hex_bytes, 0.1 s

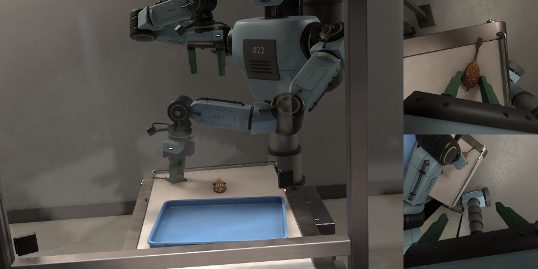R -3 245 1678, 0 100 0, -71 0 71, 110. L -119 533 1549, -16 99 7, 40 0 91, 41. Camera 547, -2 26 97, 100 8 0

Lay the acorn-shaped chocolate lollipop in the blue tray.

80080080080080080000080D8007B5800800800AE0
